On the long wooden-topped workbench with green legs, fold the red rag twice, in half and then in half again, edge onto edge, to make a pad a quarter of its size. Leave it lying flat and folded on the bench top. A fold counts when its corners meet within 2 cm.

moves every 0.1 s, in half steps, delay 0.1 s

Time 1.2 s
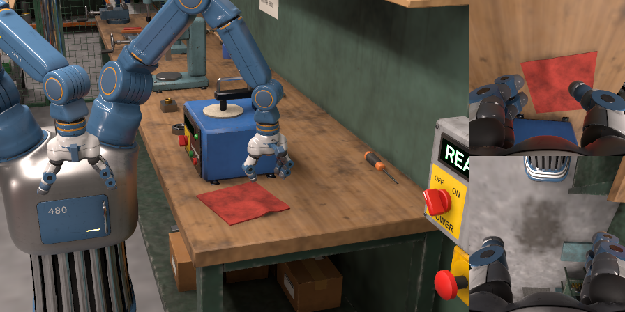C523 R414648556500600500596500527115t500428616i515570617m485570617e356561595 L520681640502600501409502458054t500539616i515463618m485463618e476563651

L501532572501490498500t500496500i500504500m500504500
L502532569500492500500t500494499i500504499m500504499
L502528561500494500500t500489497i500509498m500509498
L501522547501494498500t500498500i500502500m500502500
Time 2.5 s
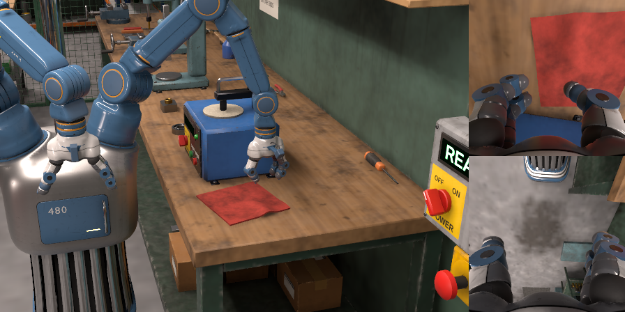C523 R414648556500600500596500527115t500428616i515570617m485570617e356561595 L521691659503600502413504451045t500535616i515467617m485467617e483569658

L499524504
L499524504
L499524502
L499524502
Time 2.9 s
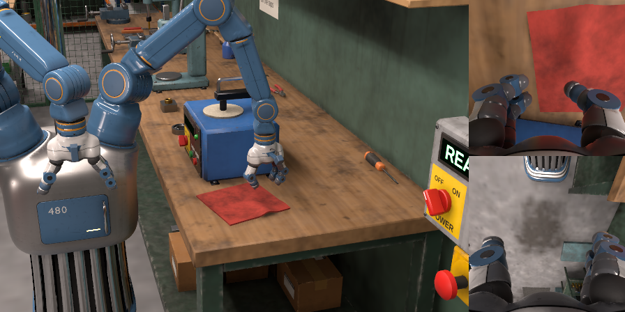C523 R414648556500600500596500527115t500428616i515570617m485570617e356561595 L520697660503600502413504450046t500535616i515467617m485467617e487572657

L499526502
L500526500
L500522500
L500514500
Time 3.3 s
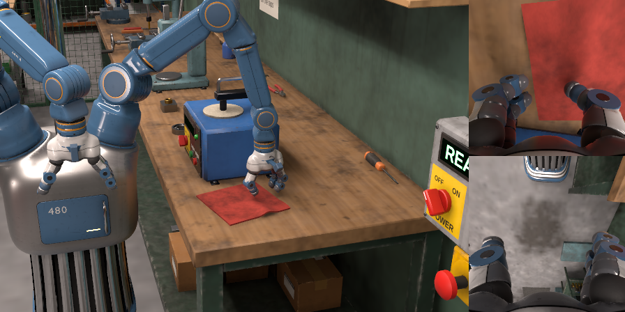C523 R414648556500600500596500527115t500428616i515570617m485570617e356561595 L520702660503600502413503451046t500535616i515467617m485467617e490577657

L500508500
hold
hold
L500502502
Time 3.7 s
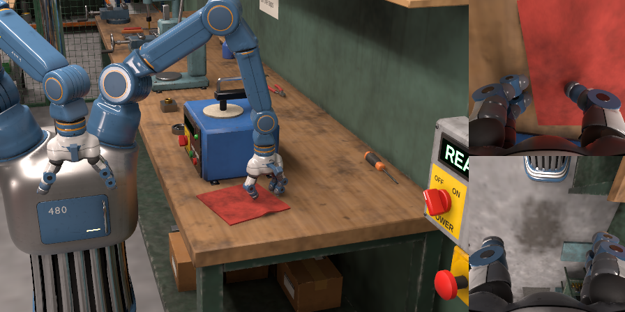C523 R414648556500600500596500527115t500428616i515570617m485570617e356561595 L520704660503600502413503451046t500535616i515467617m485467617e491577657

L500506500
L500508500
hold
hold
Lt500498500i500503500m500503500
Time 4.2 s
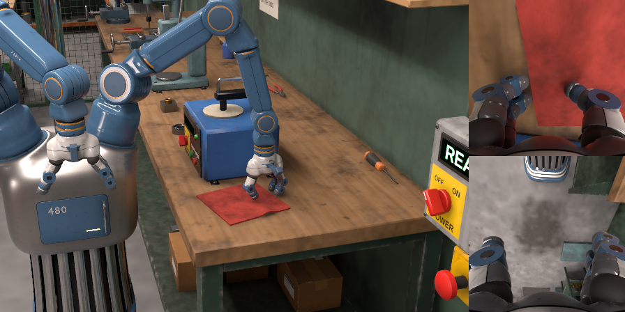C523 R414648556500600500596500527115t500428616i515570617m485570617e356561595 L520704660502600501413503451045t500535616i515467617m485467617e491578658

Lt500496500i500505500m500505500
hold
Lt500496500i500505500m500505500
L500506502t500496500i500505500m500505500
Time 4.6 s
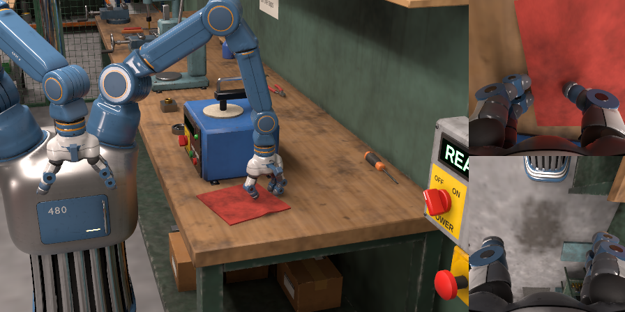C523 R414648556500600500596500527115t500428616i515570617m485570617e356561595 L520704660502600501413503451038t500531615i515471617m485471617e491578658

Lt500496501i500505500m500505500
Li500505500m500505500
Lt500496501i500505500m500505500
Lt500496500i500505500m500505500
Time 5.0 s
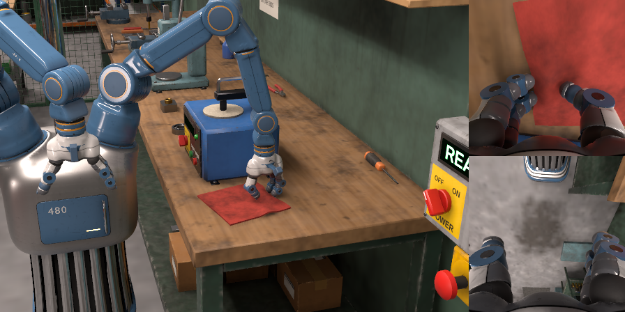C523 R414648556500600500596500527115t500428616i515570617m485570617e356561595 L520704660502600501413503451029t500527616i515476618m485476618e491578658

Lt500496500i500505500m500505500
Lt500496500i500505500m500505500
Lt500496501i500506500m500506500
Lt500497501i500506500m500506500
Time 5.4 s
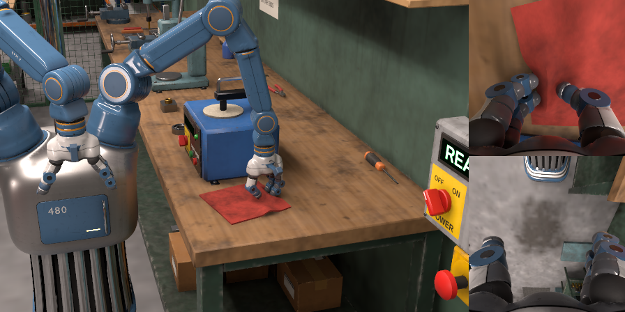C523 R414648556500600500596500527115t500428616i515570617m485570617e356561595 L520704660503600501413503451019t500522615i515481618m485481618e491578658

Lt500496501i500506500m500506500
Lt500496500i500507502m500507502
Lt500496500i500507502m500507502
Lt500496500i500508500m500508500
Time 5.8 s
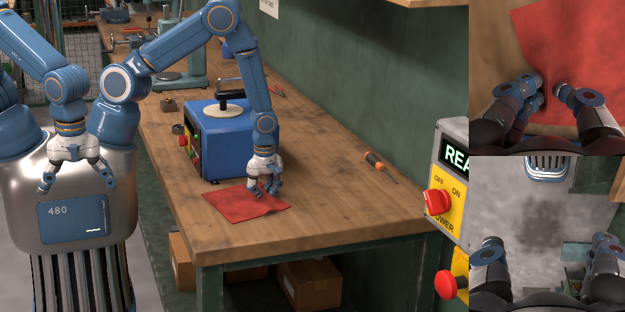C523 R414648556500600500596500527115t500428616i515570617m485570617e356561595 L520704660503600501413503451008t500518615i515487620m485487620e491578658

L500506502t500496501i500507499
Lt500496500m500506498
Lt500501500
Li500499501
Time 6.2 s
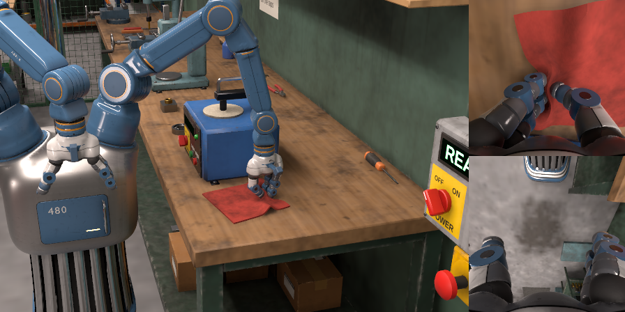C523 R414648556500600500596500527115t500428616i515570617m485570617e356561595 L520704660503600501413504451002t500516616i516492620m485491620e491577658

hold
hold
Lm500499501
Lt500496498i499502499m500502499
Lt500492496i499506497m500506497
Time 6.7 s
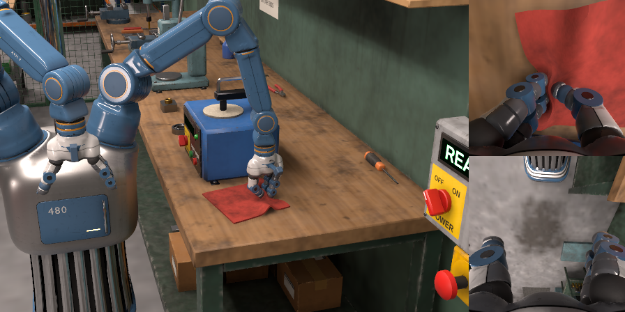C523 R414648556500600500596500527115t500428616i515570617m485570617e356561595 L520704660503600501413504451002t500517616i516492619m485492620e491578658

Lt500489494i499509495m500509495
hold
Lt500487494i499509495m500509495
hold
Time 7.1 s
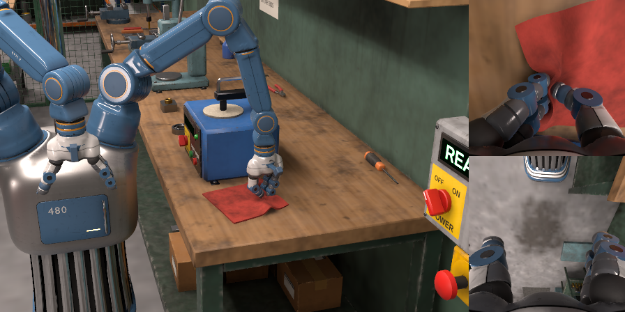C523 R414648556500600500596500527115t500428616i515570617m485570617e356561595 L520704660503600501413504451000t500516615i516495618m485494619e491578658

hold
Lm499510495
L498504500t500487493
L496494499i499510494
L489478498500502500500t500488493
L480462494
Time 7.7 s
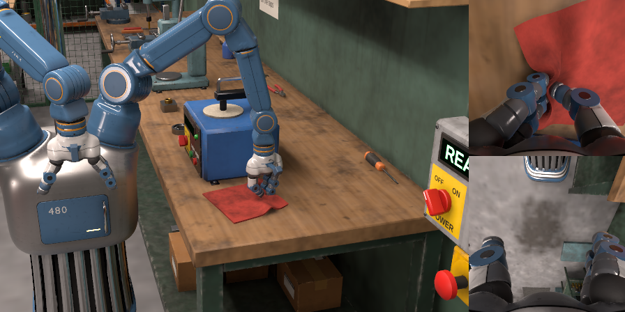C523 R414648556500600500596500527115t500428616i515570617m485570617e356561595 L519702660503600501413503451000t500514615i516494619m486493619e489575658

L468452487
L458458479502500500500
L450472473503500497500
L446488472506500490500
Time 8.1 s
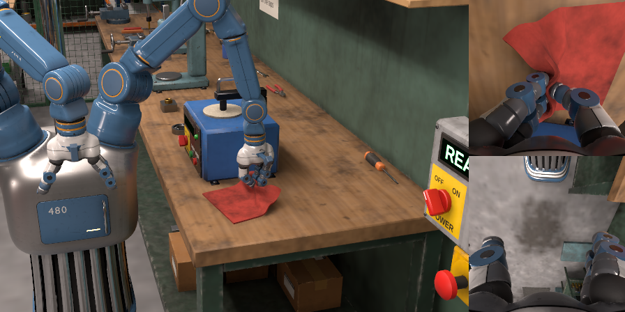C523 R414648556500600500596500527115t500428616i515570617m485570617e356561595 L511693655504600502413505452000t500514615i516494619m486493619e481567654

L448498473508500484500
L458502477513500476500
L470504485516500472500
L479504489517500469500
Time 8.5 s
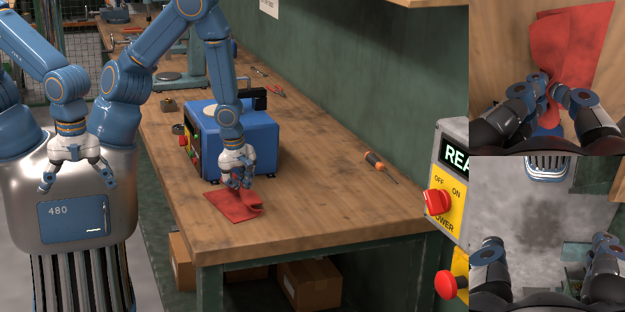C523 R414648556500600500596500527115t500428616i515570617m485570617e356561595 L501694650521597511415524453000t500513615i516494619m485493619e473566638

L486504491519500469500
L488506493519500469500
L488506495517500469500
L493506496516500472500
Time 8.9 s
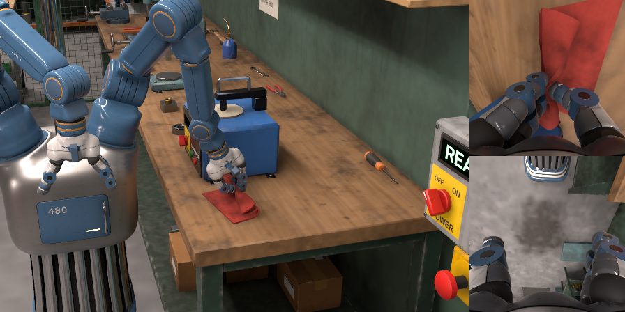C523 R414648556500600500596500527115t500428616i515570617m485570617e356561595 L498695649543587524424549458000t500513615i517494619m485493619e461574614

L498504499510500481500
hold
L500500500
hold
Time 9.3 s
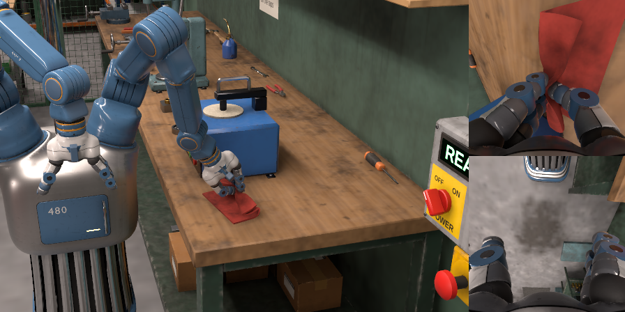C523 R414648557500600500596500527115t500428616i515570617m485570617e356561595 L498695648550582528428557460000t500513615i517494619m485493619e456579607

hold
hold
hold
hold
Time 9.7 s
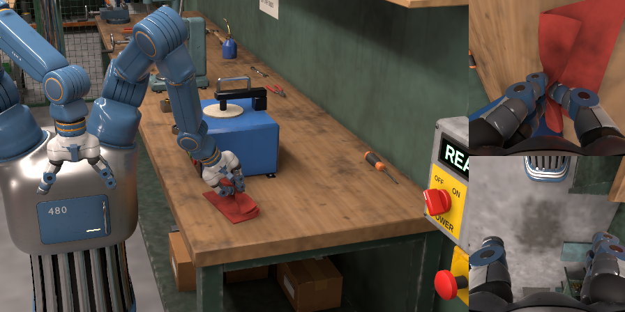C523 R414648556500600500596500527115t500428616i515570617m485570617e356561595 L498695648550582528428557460000t500513615i517494619m485493619e456579607

hold
R499496502
R500492502e500492500 L500502500e500506490
R500486502e500486500 Le505506486
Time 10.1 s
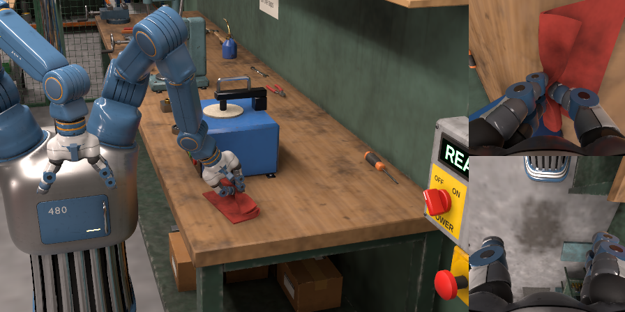C523 R414647557500600500596500527115t500428616i515570617m485570617e356560595 L498695648550582528428557460000t500513615i517494619m485493619e456580606

R500480500e500480500 Le512502489
R500474500e500474500 Le516502490
R500470500e500470500 Le520502489
R500466500e500464500 Le522504487
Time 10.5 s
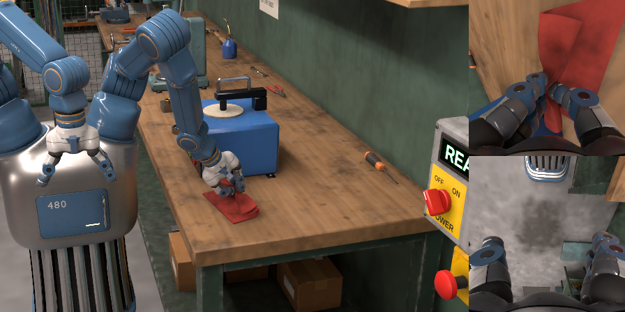C523 R414642557500600500596500527115t500428616i515570617m485570617e356554595 L498695648550582528428557460000t500513615i517494619m485493619e459580604

R498462500e500462500 Le520504487
R500460500e500460500 Le520504487
R500460502e500460500 L499500502e518504488
R500458502e500460500 Le516504490
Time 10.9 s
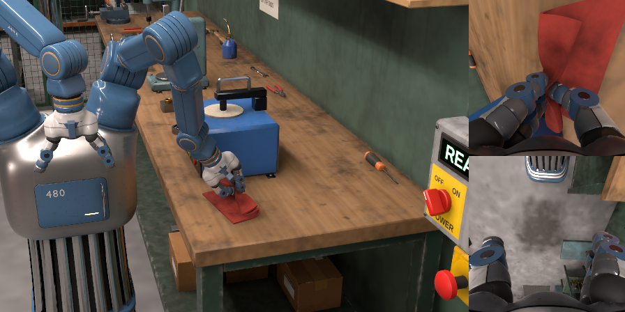C523 R414633557500600500596500527115t500428616i515570617m485570617e356546595 L498695648550582528428557460000t500513615i517494619m485493619e463581601

R498460500e500460500 Le514502490
R500462500e500462500 Le512502491
R500466500e500466500 Le511502493
R500470500e500470500 Le507500494
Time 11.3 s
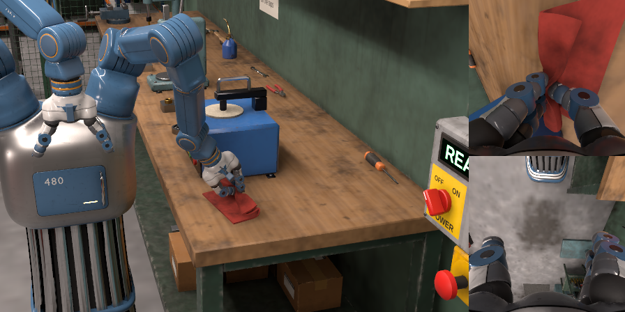C523 R414624556500600500596500527115t500428616i515570617m485570617e356537595 L498695648550582528428557460000t500513615i517494619m485493619e466582599

R500476502e500474500 Le505500497
R500482502e500482500 L500498500e503498497
R498488500e500488500 Le501498498
hold
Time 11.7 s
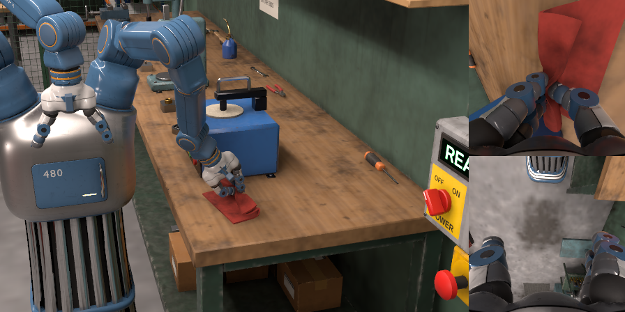C523 R414621556500600500596500527115t500428616i515570617m485570617e356533595 L498695648550582528428557460000t500513615i517494619m485493619e467582598

hold
R500498502
hold
hold
L498498500505500495500
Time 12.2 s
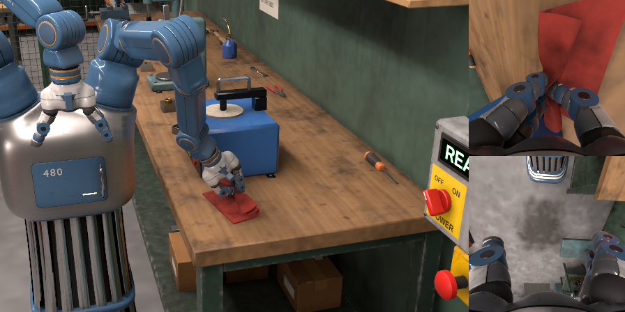C523 R414621557500600500596500527115t500428616i515570617m485570617e356533595 L498695648550582528428557460000t500513615i517494619m485493619e467582598

L498500500509500486500
L493502497513500478500
L489506496516500472500
L487510497517500469500
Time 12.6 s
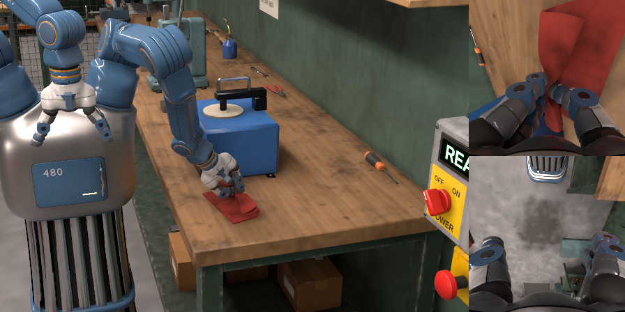C523 R414621557500600500596500527115t500428616i515570617m485570617e356533595 L497696648559573534436568465000t500513615i517494619m485493619e451592589

L486512495517500469500
L486514495514500474500
L486516495510500481500
L491512498
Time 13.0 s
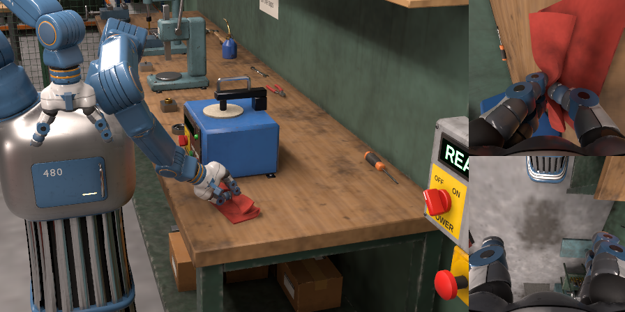C523 R414621557500600500596500527115t500428616i515570617m485570617e356533595 L495699646573555541452583474000t500512615i517493619m485492619e428609585

hold
hold
hold
hold
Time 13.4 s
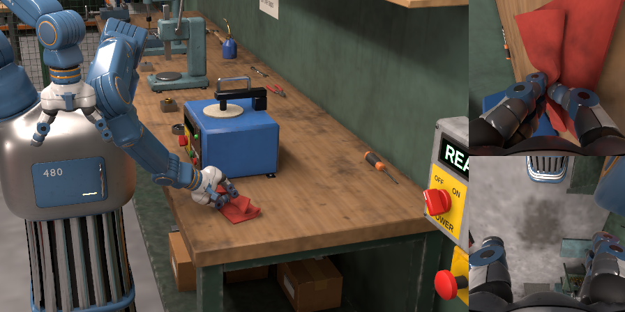C523 R414621557500600500596500527115t500428616i515570617m485570617e356533595 L494700646574553541453585475000t500512614i517493619m485492620e426610585

Lt500498498i499501499m500502499
Lt500506501i499496502m500496502
Li499496502m500496502
Lt500507501i499496501m500496501
Lt500506501i499495501m500495501
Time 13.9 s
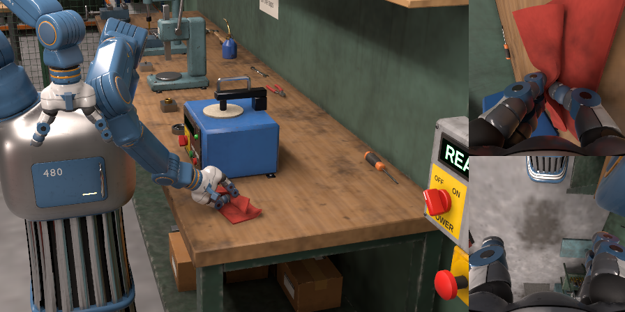C523 R414621557500600500596500527115t500428616i515570617m485570617e356533595 L494700646574553541453585475004t500516615i516490621m485489621e427610585

Li499495501m500495501
Li500495502m500495502
hold
Li500495502m500495502
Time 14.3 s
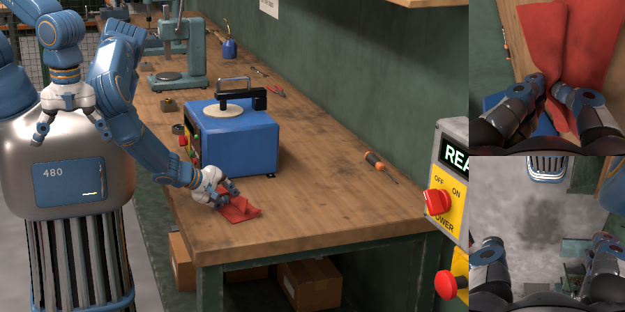C523 R414621557500600500596500527115t500428616i515570617m485570617e356533595 L494699646574553541453585474008t500518615i515488621m485488621e427609585

Li500495501m500495501
Li500495501m500495501
Li500495501m500495501
hold
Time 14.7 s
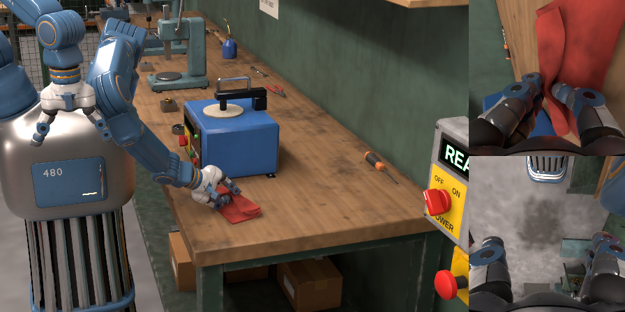C523 R414621557500600500596500527115t500428616i515570617m485570617e356533595 L494699646574554541453584474011t500518615i515485622m485485622e427609585

L500502500500500500500t500501501i500497500m500497500
L500500500494500510500t500507501i500492495m500493495
L500498502487500524500t500514501i500487496m500487496
L500496502480500538500t500521500i500483496m500483496
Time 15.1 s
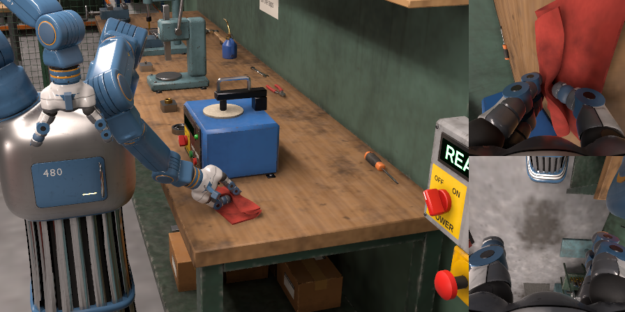C523 R414621556500600500596500527115t500428616i515570617m485570617e356533595 L494699646571559539448581472014t500521616i515485622m485484622e435603585

L502494501473500550500t500522499i500480498m500479498
L502496501470500554500t500519499i500482499m500481499
L502498501468500557500t500514499i500484499m500484499
L502500501468500557500t500510500i500488499m500488499
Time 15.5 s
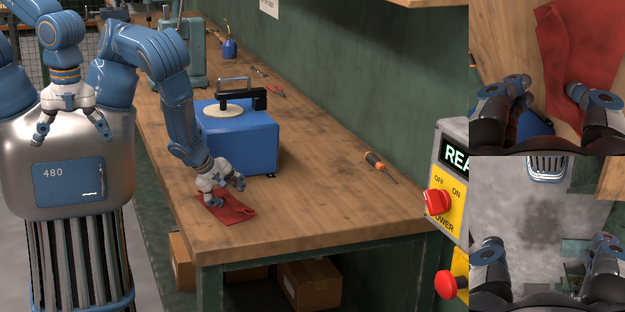C523 R414621557500600500596500527115t500428616i515570617m485570617e356533595 L494699646543587525424550458055t500542615i515466618m485465618e473579603

L505500503468500555500
L502498501471500550500t500500501
L495496497474500545500
L484496492478500538500t500497500
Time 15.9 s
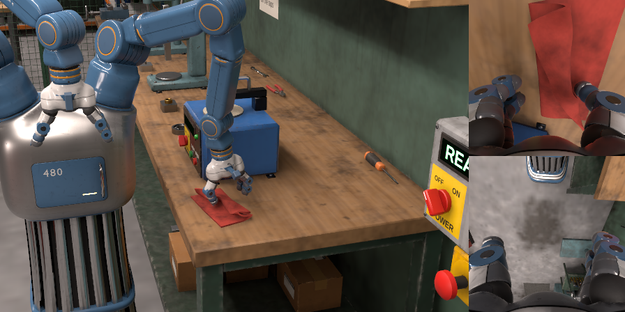C523 R414621557500600500596500527115t500428616i515570617m485570617e356533595 L494699646506600504413507452070t500549616i515457617m485456618e496568639

L467496481486500526500i500499500
L450494471493502514500
L443488468499504502500
L455480476501516496500
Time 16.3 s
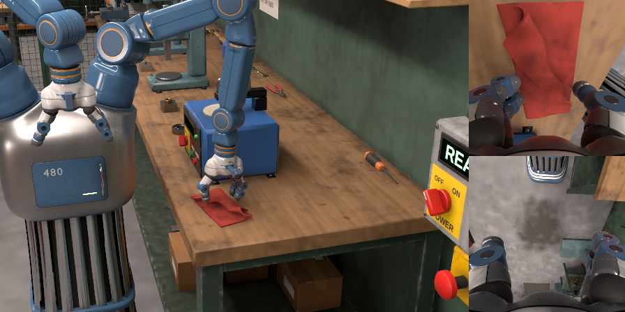C523 R414621557500600500596500527115t500428616i515570617m485570617e356533595 L486698642490599496413489453068t500546616i515456617m485455618e497566644

L484470492503538493500
L505466505503556493500
L513470509501562496500
L514478509501562494500
